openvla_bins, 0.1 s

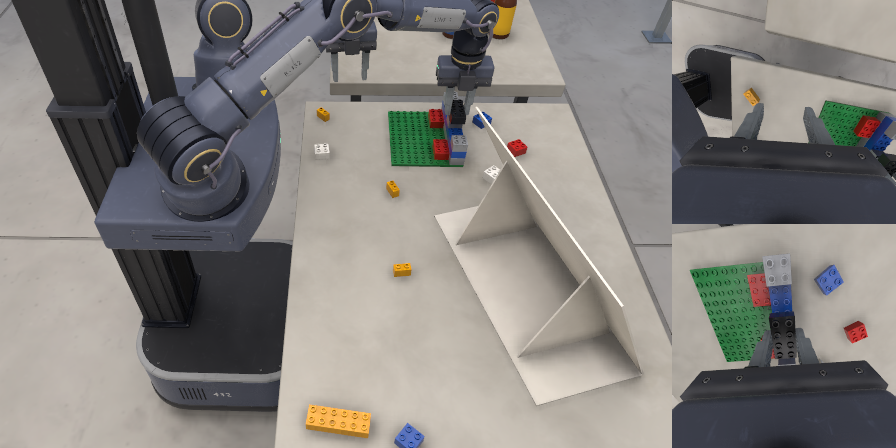R 269 -257 1251, 1 66 75, 100 1 -2, 30. L 32 -347 1308, 1 67 74, 100 -7 6, 55. Base. Camera 851, 0 -67 -75

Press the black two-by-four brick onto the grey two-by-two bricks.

128 129 129 128 128 128 1 128 128 128 128 128 128 128 128 128 128
